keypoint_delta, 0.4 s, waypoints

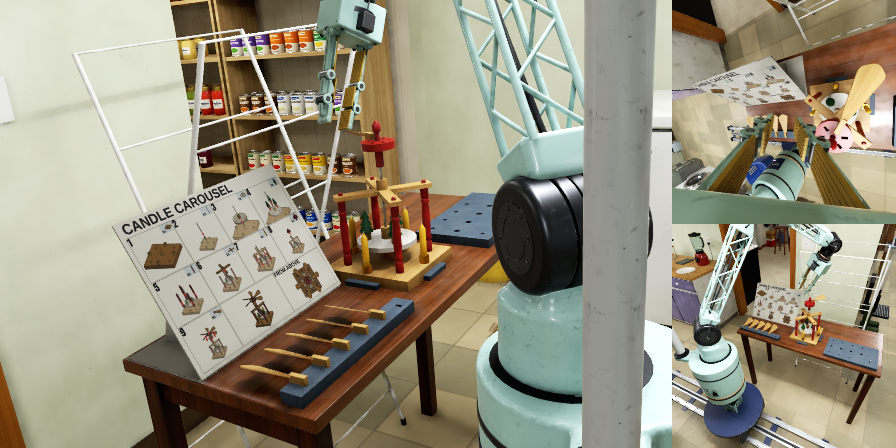R -23 220 1383, -25 89 -39, 73 44 52, 41. Base. Camera 579, -3 31 95, 99 11 0

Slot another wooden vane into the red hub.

R493599392515500491491499504 B500500500
